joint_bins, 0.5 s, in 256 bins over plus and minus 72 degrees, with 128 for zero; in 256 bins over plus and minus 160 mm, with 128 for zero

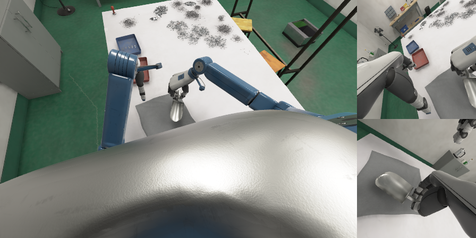R joints 23 36 -36 93 67 -65 -47, 656 -194 826, 0 -1 -100, 31 95 -1, 11, tips 22 50 176, 30 82 178, 5 81 177, -18 79 172, -40 80 155. L joints 19 0 -30 118 -9 -102 27, 648 13 1034, 0 0 -100, -100 0 0, 136, tips 21 15 175, 30 -148 177, 6 -149 178, -18 -150 173, -40 -147 146. Torso joints 542. Camera 118 -21 1634, 43 -14 -89, -30 -95 0

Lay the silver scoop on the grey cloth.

126 118 121 128 113 134 139 0 128 128 128 128 128 128 128 128 128 128 128 128 128 128 128 128 128 128 128 128 128 128 255 128 128 128 128 128 128 128 128 128 128 128 128 128 128 128 128
